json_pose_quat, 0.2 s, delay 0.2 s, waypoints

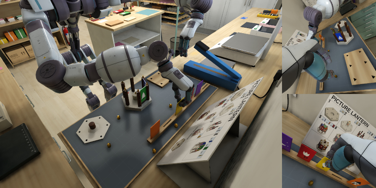R 903 34 105, 8 0 -100, 100 0 8, 0, tips 22 48 153, 29 66 154, 6 66 154. L 739 286 204, 0 -1 -100, -27 96 0, 27, tips 22 -34 153, 30 -81 154, 6 -81 154. Base. Camera 1161 -437 610, -57 49 -66, 70 71 -7
{"right": {"position": [0.903, 0.034, 0.105], "rotation": [0.029, 0.705, 0.708, 0.026], "gripper": 0.000, "thumb": [0.022, 0.048, 0.153], "index": [0.029, 0.066, 0.154], "middle": [0.006, 0.066, 0.154]}, "left": {"position": [0.739, 0.286, 0.204], "rotation": [0.001, 0.135, -0.991, 0.003], "gripper": 0.027, "thumb": [0.022, -0.034, 0.153], "index": [0.030, -0.081, 0.154], "middle": [0.006, -0.081, 0.154]}, "base": [0.000, 0.000, 0.000]}

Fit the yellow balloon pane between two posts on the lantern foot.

{"right": {"position": [0.902, 0.033, 0.136], "thumb": [0.024, 0.066, 0.146], "index": [0.029, 0.054, 0.149], "middle": [0.006, 0.058, 0.151]}, "left": {"gripper": 0.028, "index": [0.030, -0.082, 0.154]}}
